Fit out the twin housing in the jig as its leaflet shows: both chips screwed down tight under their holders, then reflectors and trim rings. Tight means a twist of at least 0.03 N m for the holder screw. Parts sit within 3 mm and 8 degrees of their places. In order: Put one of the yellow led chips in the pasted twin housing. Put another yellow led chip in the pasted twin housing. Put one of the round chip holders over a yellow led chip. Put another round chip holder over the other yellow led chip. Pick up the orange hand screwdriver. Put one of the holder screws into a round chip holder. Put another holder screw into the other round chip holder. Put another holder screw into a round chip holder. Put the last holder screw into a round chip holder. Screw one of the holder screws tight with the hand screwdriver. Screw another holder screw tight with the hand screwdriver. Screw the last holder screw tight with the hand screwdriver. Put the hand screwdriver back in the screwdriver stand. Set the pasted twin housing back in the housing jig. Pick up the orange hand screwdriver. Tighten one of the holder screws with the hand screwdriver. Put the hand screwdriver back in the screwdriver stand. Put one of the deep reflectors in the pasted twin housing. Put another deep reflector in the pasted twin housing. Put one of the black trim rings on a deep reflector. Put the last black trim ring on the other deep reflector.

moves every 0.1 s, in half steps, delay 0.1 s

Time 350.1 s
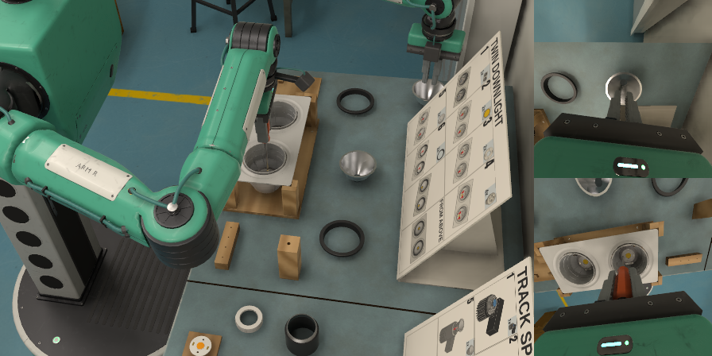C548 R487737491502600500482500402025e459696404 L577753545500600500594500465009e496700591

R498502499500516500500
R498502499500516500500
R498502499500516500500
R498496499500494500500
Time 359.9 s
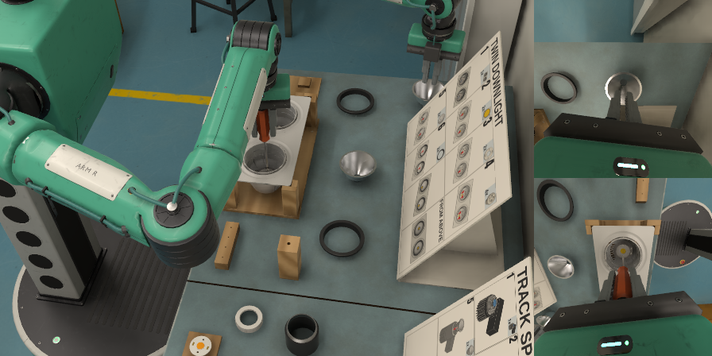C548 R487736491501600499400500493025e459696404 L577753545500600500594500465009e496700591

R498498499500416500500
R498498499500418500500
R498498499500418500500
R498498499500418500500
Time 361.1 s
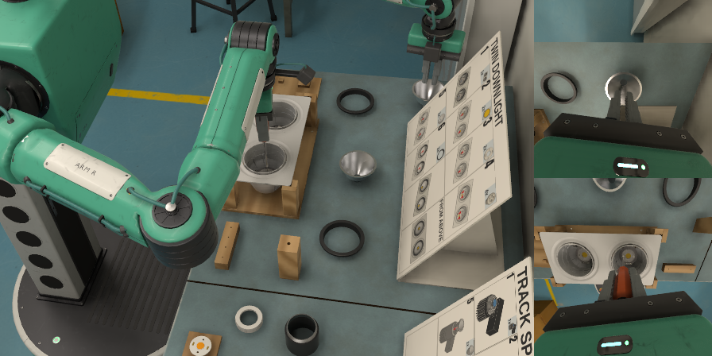C548 R487736491502600501501501400025e458695403 L577753545500600500594500465009e496699591

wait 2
R498502499
R498504499
R498504499
R498502499
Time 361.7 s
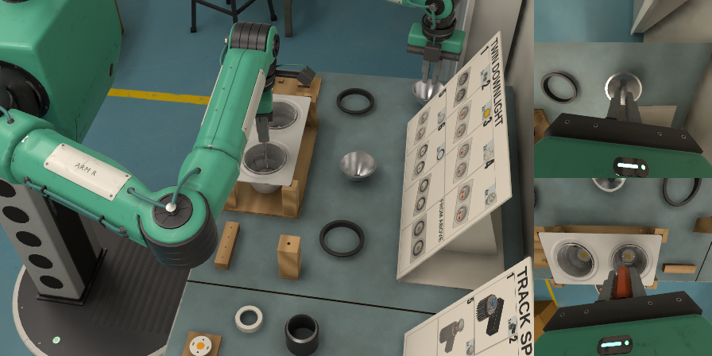C548 R487736491502600501501501400025e458696403 L577753545500600500594500465009e496699591

R498502499
R498504499
hold
hold
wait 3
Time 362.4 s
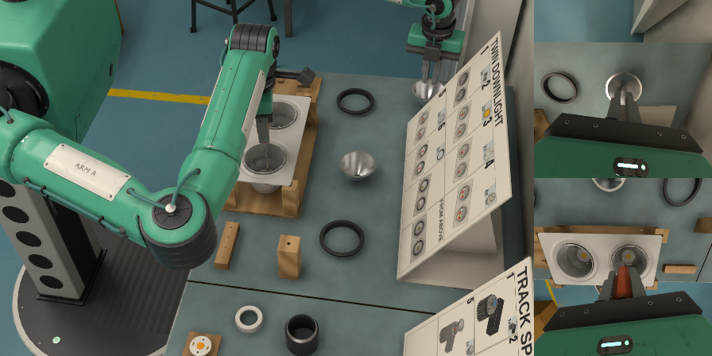C548 R487737491502600501501501400025e458696403 L577753545500600500594500465009e496699590

R498498499
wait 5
R498502499
hold
R498504499
R498504499500504500500
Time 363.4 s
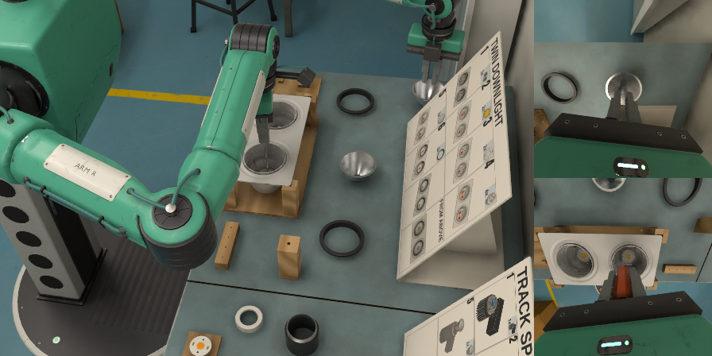C548 R487737491502600501501501400025e458696403 L577753545500600500594500465009e496699591

R498502499500510500500
R498502499500516500500
R498502499500516500500
R498502499500516500500
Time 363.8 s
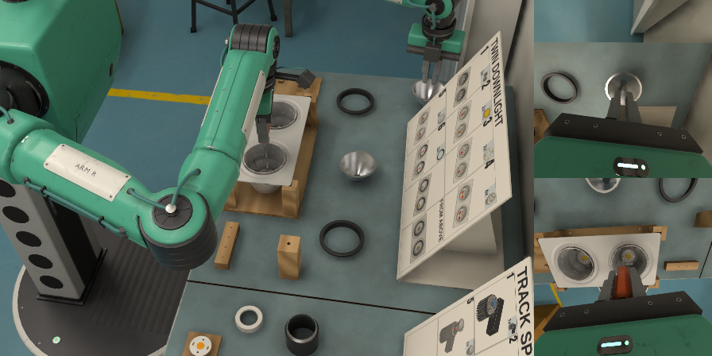C548 R487737491502600501493501400025e458696403 L577753545500600500594500465009e496699590

R498502499500518500500
R498502499500518500500
R498502499500516500500
R498502499500516500500
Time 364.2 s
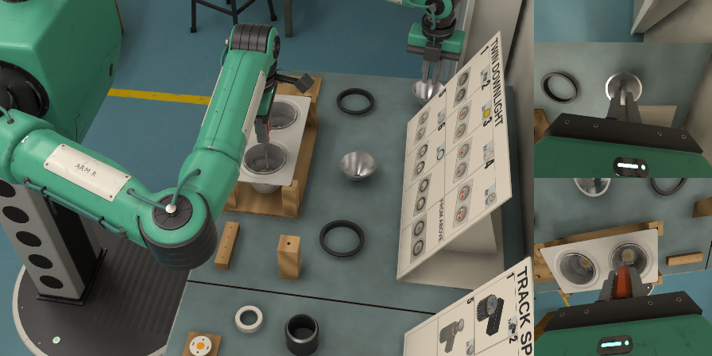C548 R487737491502600501481501402025e458696403 L577753545500600500594500465009e496699590

R498502499500518500500
R498502499500518500500
R498502499500518500500
R498502499500516500500
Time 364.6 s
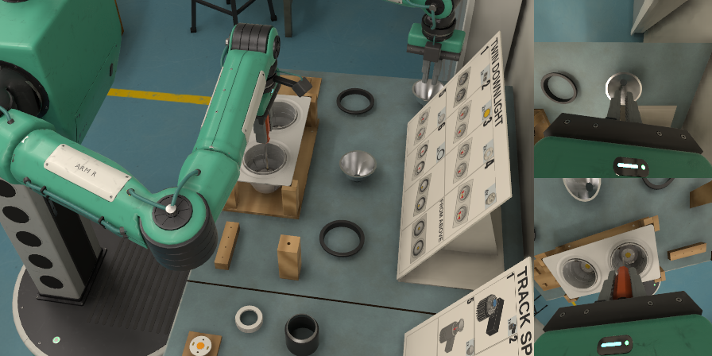C548 R487737491502600501469501405025e458696403 L577753545500600500594500465009e496699591

R497502501498516499500
R497502501498518499500
R498502499500518500500
R498502499500518500500
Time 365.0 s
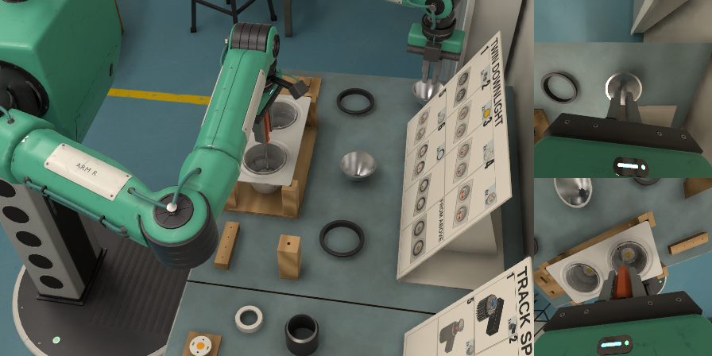C548 R487737491502600500458501409025e459696404 L577753545500600500594500465009e496699591

R498502499500516500500
R498502499500516500500
R498502499500518500500
R498502499500518500500
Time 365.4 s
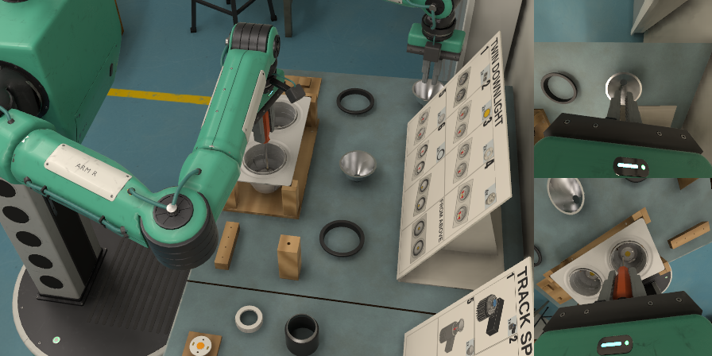C548 R487737491502600500447501415025e458696403 L577753545500600500594500465009e496699591

R498502499500516500500
R498502499500516500500
R498502499500518500500
R498502499500518500500
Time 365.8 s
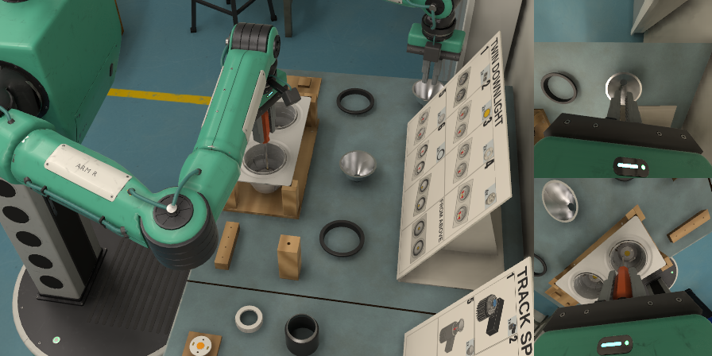C548 R487737491502600500437501422025e458697403 L577753545500600500594500465009e496699591

R498502499500518500500
R498502499500516500500
R498502499500516500500
R498502499500516500500
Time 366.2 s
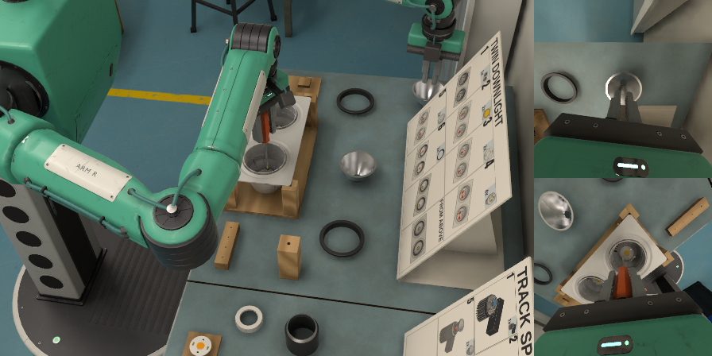C548 R487737491501600500428501430025e458697403 L577753545500600500594500465009e496699591

R498502499500518500500
R497502501498518499500
R497502501498516499500
R498502499500516500500
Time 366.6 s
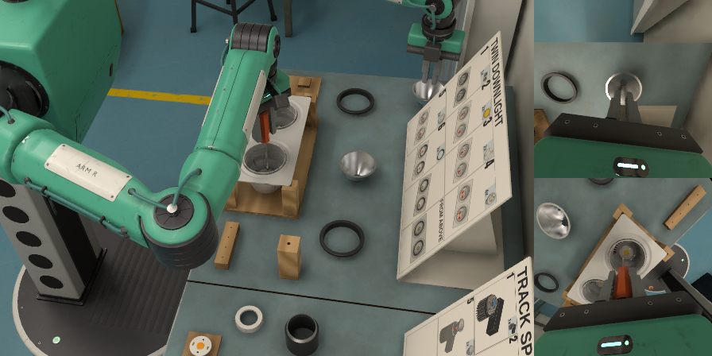C548 R487737491502600499420501440025e459697404 L577753545500600500594500465009e496699591

R498502499500518500500
R498502499500518500500
R498502499500516500500
R498502499500516500500
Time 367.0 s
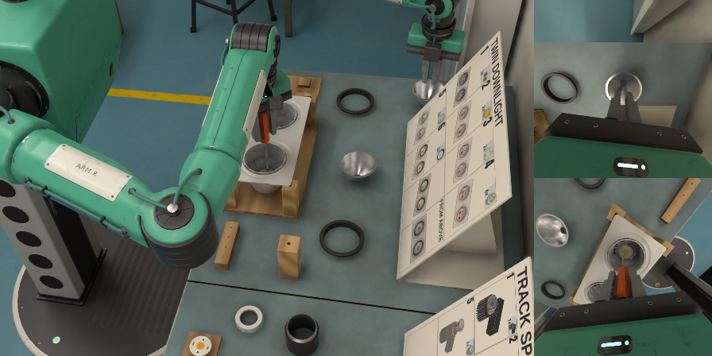C548 R487737491501600499413501450025e459697404 L577753545500600500594500465009e496699591

R498502499500518500500
R498502499500518500500
R498502499500516500500
R498502499500516500500
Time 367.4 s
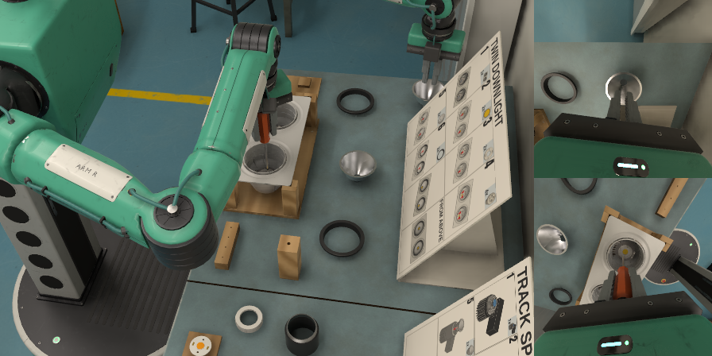C548 R487737491501600500408501461025e459697404 L577753545500600500594500465009e496699591

R498502499500518500500
R498502499500518500500
R498502499500516500500
R497502501498516499500
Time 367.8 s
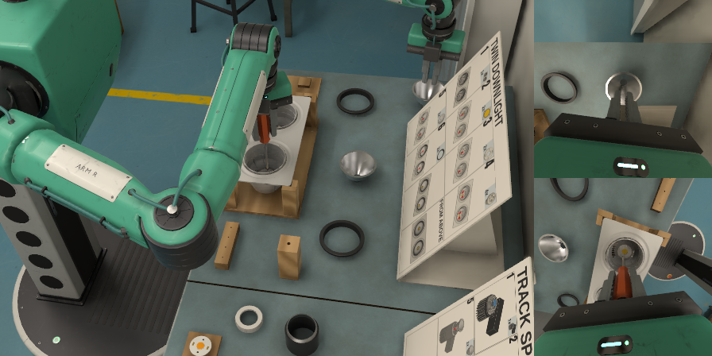C548 R487737491501600500404501472025e458697404 L577753545500600500594500465009e496699591

R497502501498518499500
R498502499500518500500
R498502499500518500500
R498502499500518500500
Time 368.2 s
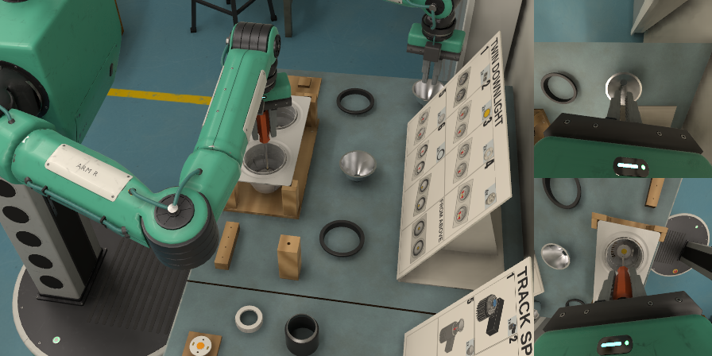C548 R487737491501600499401501485025e459697404 L577753545500600500594500465009e496699591

R498502499500516500500
R498502499500516500500
R498502499500516500500
R498502499500518500500
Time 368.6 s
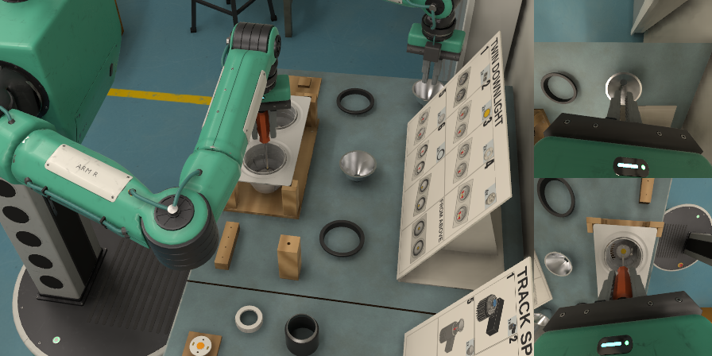C548 R487737491501600499400501496025e459697404 L577753545500600500594500465009e496699591

R498502499500518500500
R498502499500516500500
R498502499500516500500
R498502499500518500500
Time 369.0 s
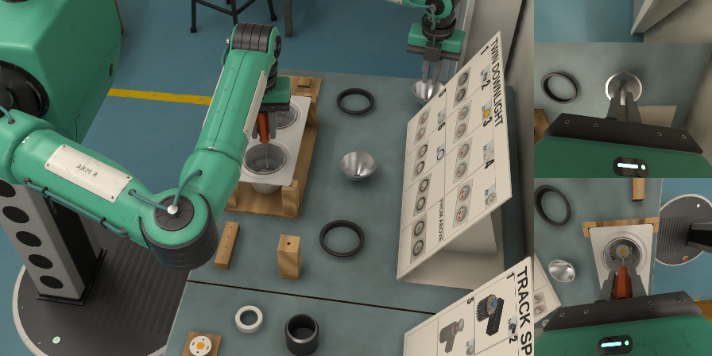C548 R487737491501600500400501508025e459697404 L577753545500600500594500465009e496699591

R497502501498518499500
R497502501498518499500
R498500499500516500500
R498500499500512500500
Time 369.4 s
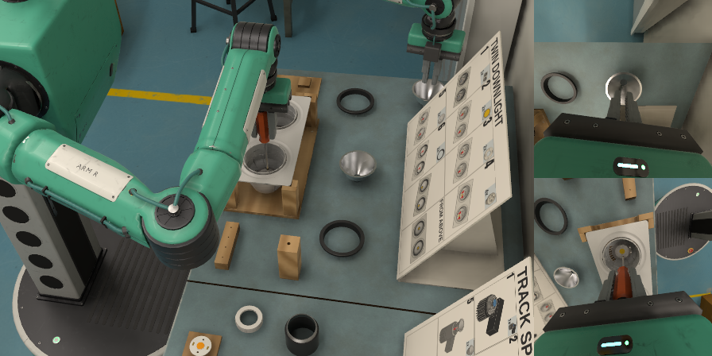C548 R487737491501600499402501521025e459697404 L577753545500600500594500465009e496699591

hold
R498500499500502500500
hold
hold
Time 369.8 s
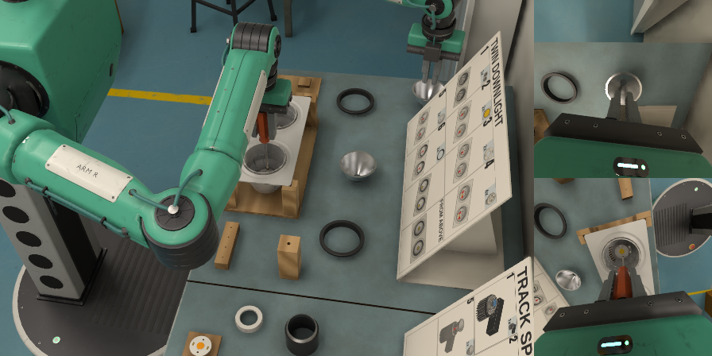C548 R487737491500600500403500525025e459697404 L577753545500600500594500465009e496699591

R498502499
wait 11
R498504499
hold
R498506499
hold
R498506499500512500500
R498506499500534500500
R500506500499552502500
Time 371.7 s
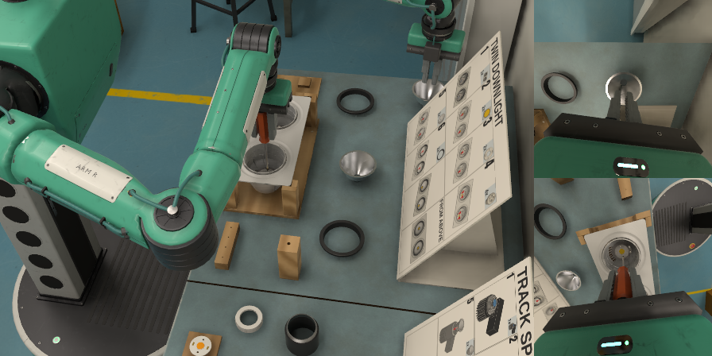C548 R487737491500600500404501528025e459698404 L577753545500600500594500465009e496699590

R500506500499558502500
R498506499500556500500
R496506500499556497500
R497506501498558499500
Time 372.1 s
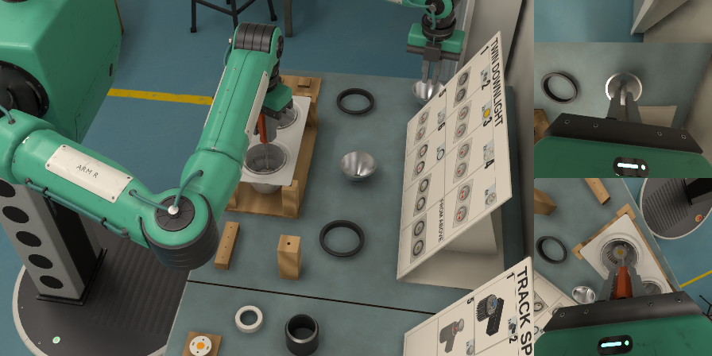C548 R487737491499600500422499562025e459698404 L577753545500600500594500465009e496699590

R497506501500558500500
R497506501500556500500
R497506501500556500500
R497506501500558500500
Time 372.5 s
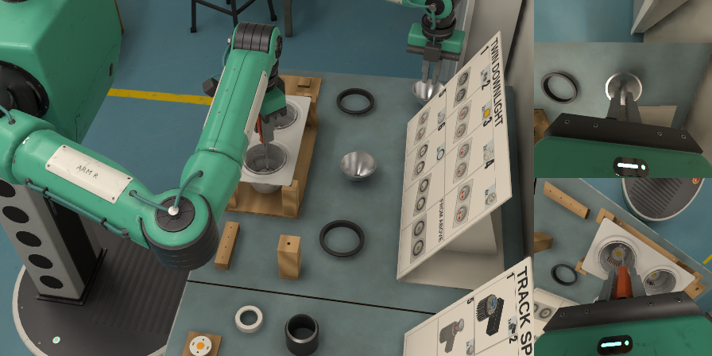C548 R487737491499600500453500588025e459698404 L577753545500600500594500465009e496699590

R499506497502558501500
R499506497502558501500
R498506499500556500500
R497506501498556499500
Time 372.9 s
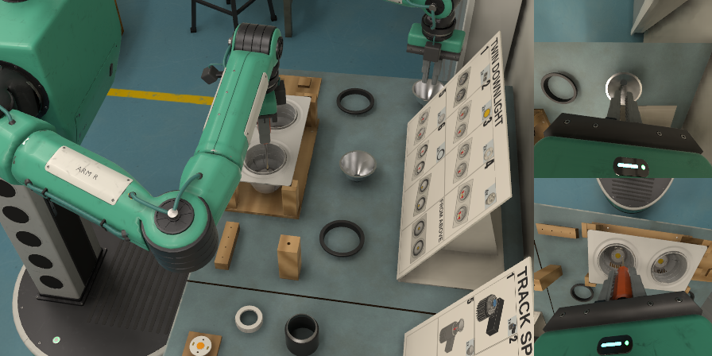C548 R487737491499600501493499600025e458699404 L577753545500600500594500465009e496699590

R497506503498556499500
R497506501500558500500
R498506499502556501500
R498506499502556501500
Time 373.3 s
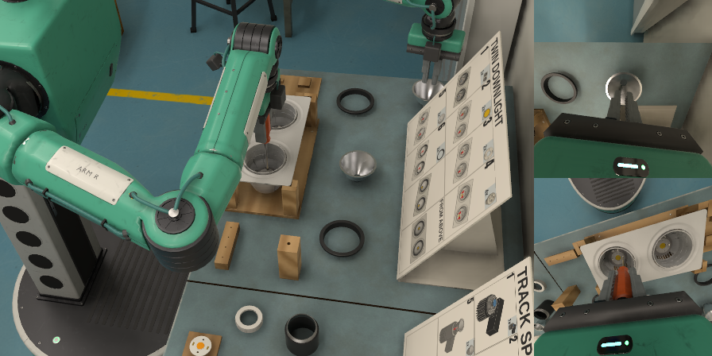C548 R487737491499600501533500594025e459699404 L577753545500600500594500465009e496699590

R497508501500556500500
R497506501500558500500
R497506501500558500500
R501506498501558503500
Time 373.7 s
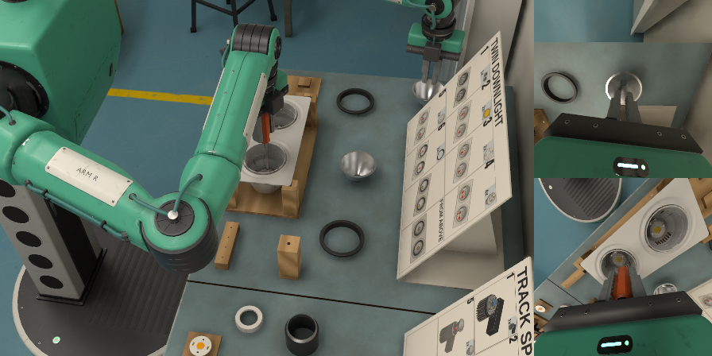C548 R486737491500600501568499573025e458700404 L577753545500600500594500465009e496699590

R501506498501558503500
R498500499500542500500
R497496501498516499500
R497494501498498499500
